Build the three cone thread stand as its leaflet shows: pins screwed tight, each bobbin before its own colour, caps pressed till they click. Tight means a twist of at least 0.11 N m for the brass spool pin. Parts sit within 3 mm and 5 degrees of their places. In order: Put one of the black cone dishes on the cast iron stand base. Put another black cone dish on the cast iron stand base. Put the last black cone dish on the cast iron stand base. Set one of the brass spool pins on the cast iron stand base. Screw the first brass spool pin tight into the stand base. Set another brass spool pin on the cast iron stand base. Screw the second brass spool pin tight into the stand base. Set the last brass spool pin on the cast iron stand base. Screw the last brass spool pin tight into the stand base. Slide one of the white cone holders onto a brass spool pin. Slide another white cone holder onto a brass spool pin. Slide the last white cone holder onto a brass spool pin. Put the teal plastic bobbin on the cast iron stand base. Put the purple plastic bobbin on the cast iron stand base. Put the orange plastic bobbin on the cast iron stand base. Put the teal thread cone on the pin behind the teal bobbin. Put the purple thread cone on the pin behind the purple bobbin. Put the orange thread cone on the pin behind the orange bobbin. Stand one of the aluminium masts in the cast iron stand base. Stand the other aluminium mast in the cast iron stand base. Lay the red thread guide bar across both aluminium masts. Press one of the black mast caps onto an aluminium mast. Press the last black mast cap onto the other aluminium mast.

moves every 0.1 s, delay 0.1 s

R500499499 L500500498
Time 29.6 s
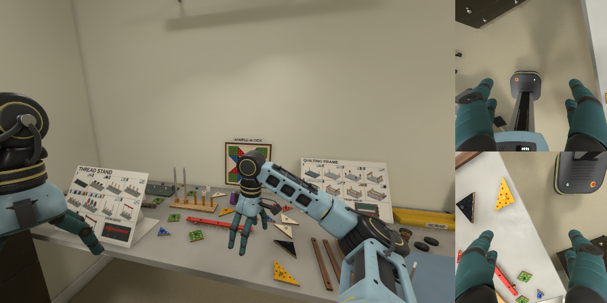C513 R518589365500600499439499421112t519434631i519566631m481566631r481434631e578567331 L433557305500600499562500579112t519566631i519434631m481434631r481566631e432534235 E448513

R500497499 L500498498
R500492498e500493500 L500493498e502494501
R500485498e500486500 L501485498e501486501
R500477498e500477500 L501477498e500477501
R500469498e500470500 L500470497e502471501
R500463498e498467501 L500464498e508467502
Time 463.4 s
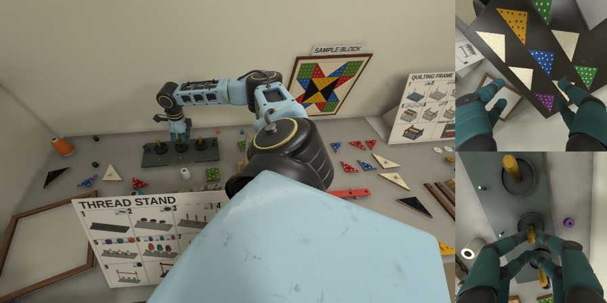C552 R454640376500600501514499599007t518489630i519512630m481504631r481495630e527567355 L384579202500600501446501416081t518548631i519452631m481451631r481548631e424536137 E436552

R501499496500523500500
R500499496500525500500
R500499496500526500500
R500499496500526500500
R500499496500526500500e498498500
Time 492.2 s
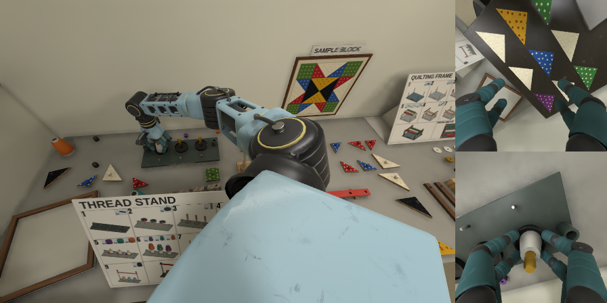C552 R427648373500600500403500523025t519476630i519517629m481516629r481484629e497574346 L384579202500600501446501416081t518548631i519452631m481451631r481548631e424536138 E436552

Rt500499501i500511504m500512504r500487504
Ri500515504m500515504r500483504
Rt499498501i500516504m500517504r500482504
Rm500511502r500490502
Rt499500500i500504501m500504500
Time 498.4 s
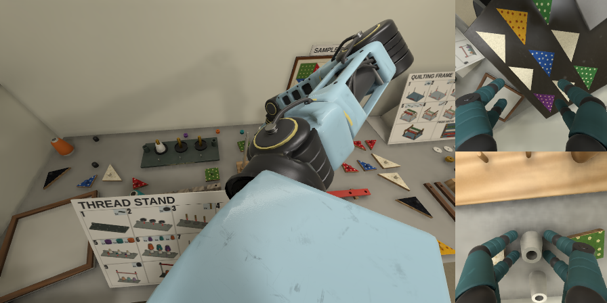C552 R545652380499600500400499497039t518472631i519527631m481527631r481473631e570538338 L384579202500600501446501416081t518548631i519452631m481451631r481548631e424536138 E436552

hold
Rt500504500i500496500
Rt500505500i500496500m500496500r500504500
Rt500505500i500496500m500496500
Rt500505500i500496500r500504500
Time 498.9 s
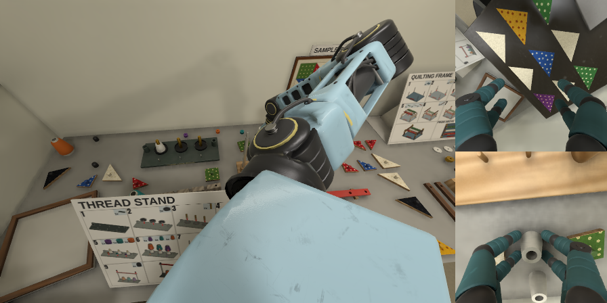C552 R545652380499600500400499497025t518480631i519522631m481522631r481478630e570538339 L384579202500600501446500416081t518548631i519452631m481451631r481548631e424536138 E436552

Rt500505500i500496500m500496500
Rt500505500i500496500m500496500r500504500
Rt500505500i500496500
Rt500505500i500496500m500496500r500503500
Rt500499500i500496500m500501500r500503500
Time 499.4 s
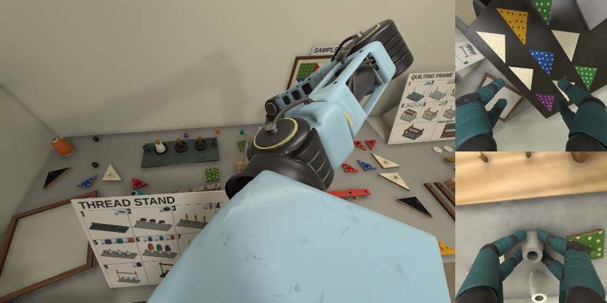C552 R545652380499600500400499497013t518487631i519516631m481517631r481483630e570538339 L384579202500600501446500416081t518548631i519452631m481451631r481548631e424536138 E436552

Rt500499500i500501500r500503501
Ri500501500r500503501
Rr500504500
Rr500505500
Rr500505500
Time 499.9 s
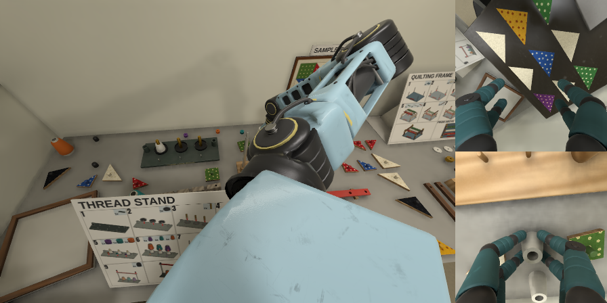C552 R545652380499600500400499497015t518486631i519517631m481519631r481487631e570538339 L384579202500600501446500416081t518548631i519452631m481451631r481548631e424536138 E436552

Rt500503499i500497499m500497499r500503499
Rt500508497i500488496m500488497r500511495
Rt500513494i500480491m500480492r500518490
R501499499t500509496i500485494m500486495r500514493
R501496499
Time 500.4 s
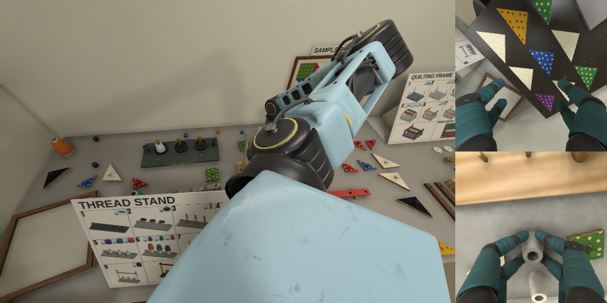C552 R545652380499600500400499497006t519490629i519512630m481515630r481492629e570538338 L384579202500600501446500416081t518548631i519452631m481451631r481548631e424536138 E436552

R501493499i500489495r500511495
R500489499
R500486499
R500484499
R501482500
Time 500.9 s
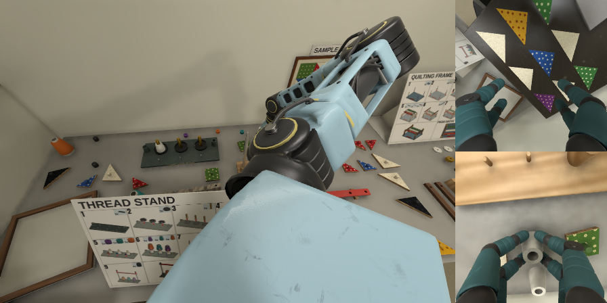C552 R545648380499600500400499497006t519490629i519512630m481515630r481492629e572536337 L384579202500600501446500416081t518548631i519452631m481451631r481548631e424536138 E436552

R501483500
R501485500
R500488499
R501490499
hold
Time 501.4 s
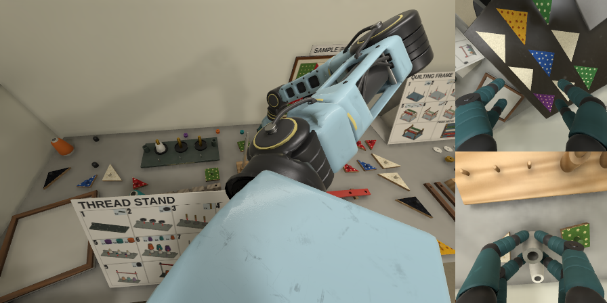C552 R545643380499600500400499497006t519490629i519512629m481515630r481492629e573533334 L384579202500600501446500416081t518548631i519452631m481451631r481548631e423536138 E436552

hold
hold
hold
R499492501
R497484503
R494473506i500489496m500488495r500510496
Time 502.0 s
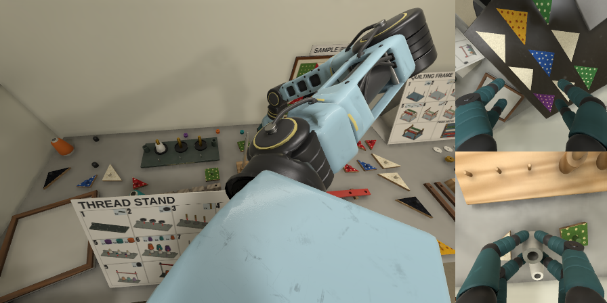C552 R544641380499600500400499497006t519490629i519512629m481515630r481492629e574532333 L384579202500600501446500416081t518548631i519452631m481451631r481548631e423536138 E436552

R490467507
R481466507
R471470505t499508496i500487494m500486493r500512494
R459480502t499510496i500485493m500483493r500514493e494503508
R450489499t499511495i500483491m500482491r500516491e490508514
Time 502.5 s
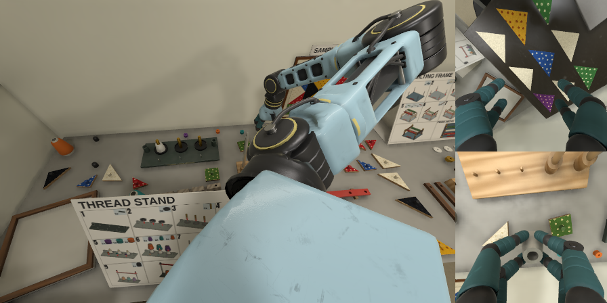C552 R538630383499600500400499497006t519490629i519512630m481514629r481492630e573530333 L384579202500600501446500416081t518548631i519452631m481451631r481548631e423536138 E436552

R445496497t499509497i501486494m501485494r501513494e486512519
R442499496t499507498i501489496m501489496r501510496e483515522
R442500496
R441500495m501488495
R440499495m501488495
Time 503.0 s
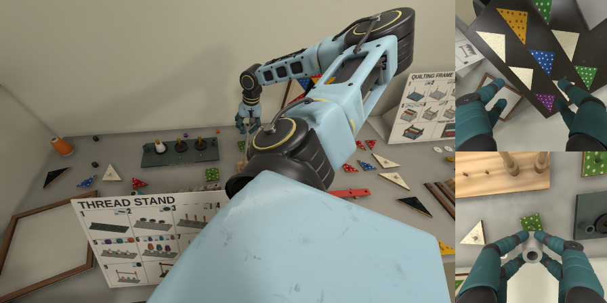C552 R516628382499600500400499497006t519490630i519512630m481515630r481491630e567535340 L384579202500600501446500416081t518548631i519452631m481451631r481548631e424536138 E436552

R439499495
R440498495
R441498494
R441497494
R442497495
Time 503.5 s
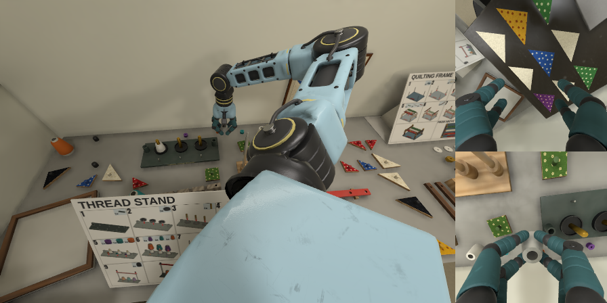C552 R493628380499600499400499497006t519490630i519512630m481514630r481492630e556545349 L384579202500600501446500416081t518548631i519452631m481451631r481548631e424536138 E436552

R441497495
R441497494
R441498494t500507496i501489495m501488495
R442499494t500509496i501487494m501486494r501512495
R444501494t499510495i501485493m501484493r501514493e452523507
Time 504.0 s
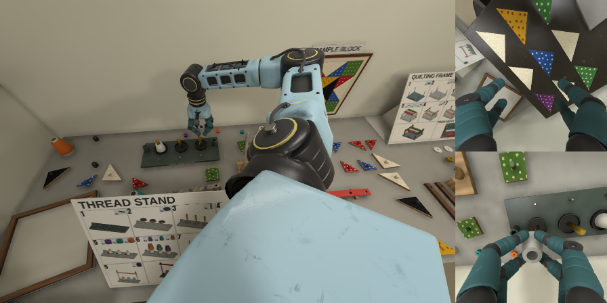C552 R470627378499600499400499497006t519490630i519512630m481514630r481492630e541557355 L384579202500600501446500416081t518548631i519452631m481451631r481548631e424536137 E436552

R447502494t499511495i501483492m501482492r501516492
R455504495i501483492m501482492r501516492
R464506496i501483492m501482492r501516492
R477510497i501483492m501483492r501516492
R488512498
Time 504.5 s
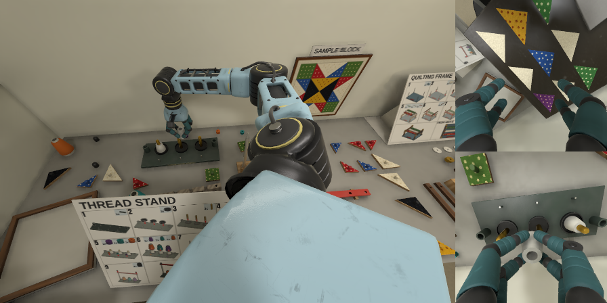C552 R452629376499600499400499497005t519490629i519511630m481514629r481492630e525564355 L384580202500600501446501416081t518548631i519452631m481451631r481548631e424536137 E436552

R496510499
Rt499507497i501490495m501489495r501509495
Ri501490495m501489495r501509495
Ri501490496m501489495r501510496
Ri501490496m501489495r501510496
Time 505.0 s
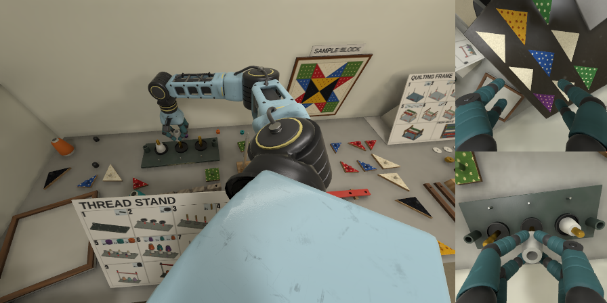C552 R450632375499600500400499497005t519490629i519512630m481514629r481491630e524565355 L384580202500600501446501416081t518548631i519452631m481451631r481548631e424536137 E436552

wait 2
R501500499
R501501500i501489495m501488495r501509496
R501502500i501489495m501488495r501509496
R501504500i501489496m501488495r501509496
R501504499i501490496m501488495r501509496
R501505499i501490496m501488495r501509496
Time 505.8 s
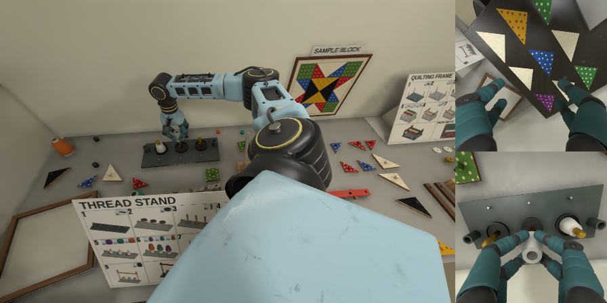C552 R450633376499600500400499497005t519490629i519512630m481514629r481491630e524566355 L384580202500600501446501416081t518548631i519452631m481451631r481548631e424536137 E436552

R501504499i501489495m501488495r501509496
R501504500i501489495m501488495r501509496
R501503500i501489495m501488495r501509496
R501503499i501489495m501488495r501509496
Ri501489496m501488495r501509496
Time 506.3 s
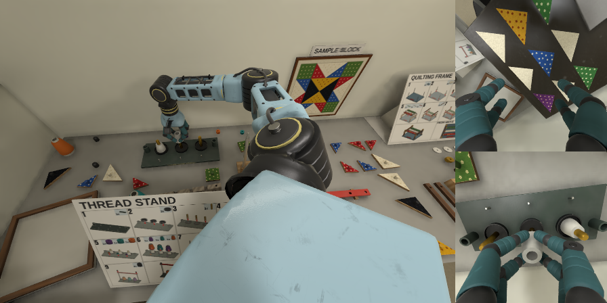C552 R450635376499600500400499497005t519490629i519512630m481514629r481491630e524566355 L384580202500600501446501416081t518548631i519452631m481451631r481548631e424536137 E436552

Ri501489496m501488495r501509496
Ri501489495m501488495r501509496
Ri501489495m501488495r501509496
Ri501489495m501488495r501509496
Ri501489495m501488495r502509496
Ri502489495m502488495r502509496
R501501500i502489495m502488495r502509496
R501503500i502489495m502488495r502509496
R501506499i502489495m502488495r502509496
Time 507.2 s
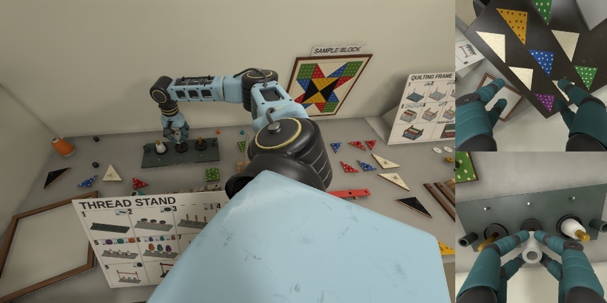C552 R450636375499600500400499497005t519490629i519512630m481514629r481491630e523567355 L384580202500600501446501416081t518548631i519452631m481451631r481548631e424536137 E436552

R501509499i502489495m502488495r502509496
R501513499i502489495m502488495r502509496
R501515499i502489495m502488495r502509496
R501515499i502489495m502488495r502509496
R501515499i502488495m502487495r502510496
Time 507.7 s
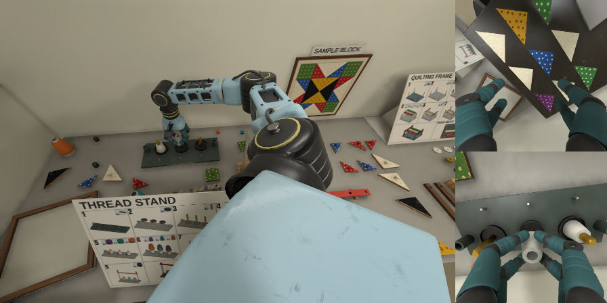C552 R450640375499600500400499497005t519490629i519512630m481514629r481491630e523568354 L384580202500600501446501416081t518548631i519452631m481451631r481548631e424536137 E436552

R501515499t499509496i502486494m502485493r502512495
R501514500t499510495i502484492m502483492r502514493
R501513500t499511495i502483492m502482492r502516493
R501511500i502483492m502482491r502515492
R501508500t499508496i502486493m502485493r502512494
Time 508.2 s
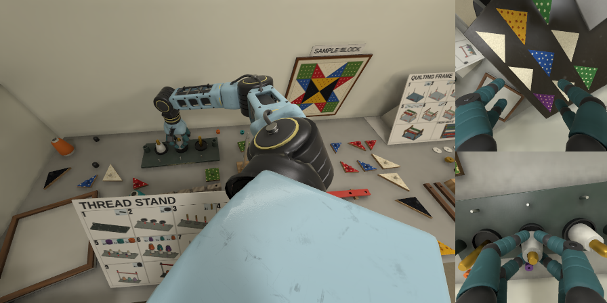C552 R450646375499600500400499497005t519491629i519512630m481514629r481492630e521570354 L384580202500600501446501416081t518548631i519452631m481451631r481548631e424536137 E436552

R501506500t499506497i502489495m502488495r502509496
R501504500i502489495m502488495r502509496
Ri502489495m502488495r502509496
Ri502490495m502489495r502509496
Rt499508497i502487495m502486494r502511495
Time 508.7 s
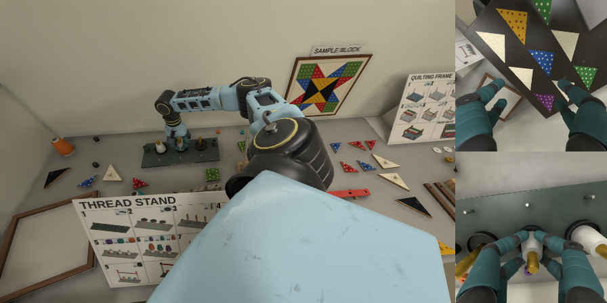C552 R450648376499600500400499497005t519490629i519512629m481514629r481491630e521571353 L384580202500600501446501416081t518548631i519452631m481451631r481548631e424536138 E436552

Rt499510496i502485493m502484493r502513494
Rt499511495i502483492m502482491r502515492
Rt499508497i501487495m501486494r501512495
Rt500503499i501496498m501495498r501504498
Rt500499500i500501500m500501500r500499500
Rt500497500i500503500m500503500r500497500
Rt500495500i500504500m500504500r500495500
Rr500496500
hold
Ri500502500m500499500r500497501
